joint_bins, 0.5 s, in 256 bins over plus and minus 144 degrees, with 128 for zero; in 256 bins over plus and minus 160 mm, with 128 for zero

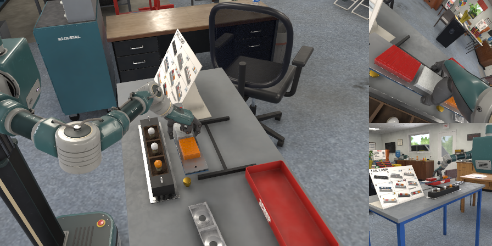R joints 85 36 -97 100 50 -64 68, 603 -49 119, 0 0 -100, 99 12 0, 71, tips 14 4 125, 24 90 125, 7 90 125, -10 43 56, -22 42 51. Torso joints 733. Base. Camera 569 -887 828, 4 78 -62, 99 -9 -5

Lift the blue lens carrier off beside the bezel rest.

126 122 127 112 131 135 121 149 129 127 128 128 128 128 128 128 128 128 128 128 128 128 128 126 128 128 128
